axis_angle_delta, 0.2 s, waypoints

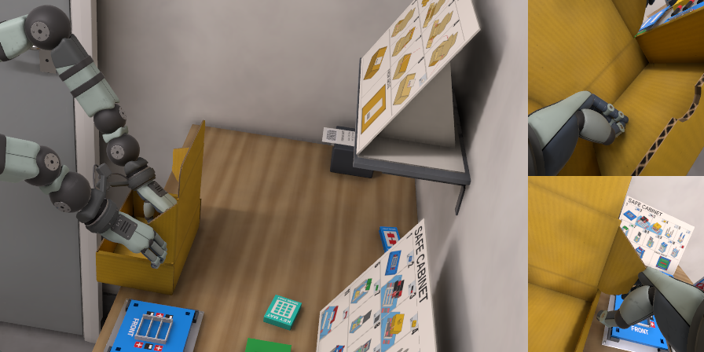R 633 -80 901, 15 44 -89, 96 -28 2, 41, tips 12 13 104, 18 68 105, 3 66 105, -11 66 102. L 617 99 795, 9 -23 -97, -96 25 -14, 0, tips 12 -36 101, 20 -41 105, 3 -38 102, -10 -39 100. Base. Camera 906 -1167 1812, -5 84 -54, 99 13 10

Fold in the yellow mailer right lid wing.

right position: -0.4 1.2 0.0; rotation: -0.65 -0.65 0.40 7.6; gripper: 4.0; thumb: 0.0 0.0 0.0; index: 0.0 -0.4 0.0; middle: 0.0 0.0 0.0; ring: 0.0 0.0 0.0
left position: -0.3 0.0 -1.0; rotation: -0.35 0.94 -0.07 1.0; gripper: 0.0; thumb: -0.2 0.1 0.0; index: 0.0 0.0 0.0; middle: -0.1 -0.5 0.3; ring: -0.1 -0.4 0.2
base: 0.0 0.0 0.0
